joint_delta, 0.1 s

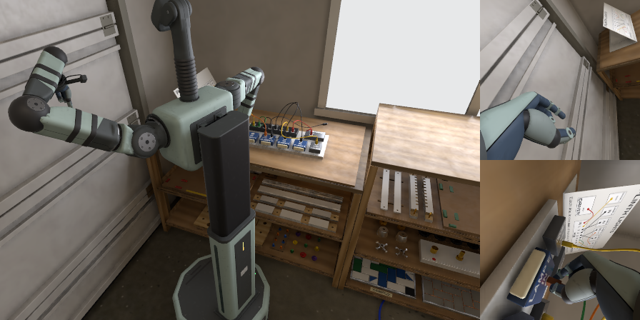R joints 91 76 13 109 -39 72 -119, 320 -550 75, -10 -75 -65, 98 -18 6, 0, tips 10 33 103, 13 50 107, 6 38 52, -9 37 46. L joints 163 56 56 114 69 -25 -49, 435 247 501, 0 0 -100, -93 36 0, 11, tips 13 -23 105, 13 -56 105, 5 -36 62, -8 -34 55. Torso joints 842. Base. Camera -723 649 996, 53 -62 -58, -77 -64 -3

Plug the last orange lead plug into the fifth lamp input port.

R489500502496509496511500t509531483i509462476m500499501r500500500 L500498501499500499501499t500501499i500500500m500500500r500500499 B500500500
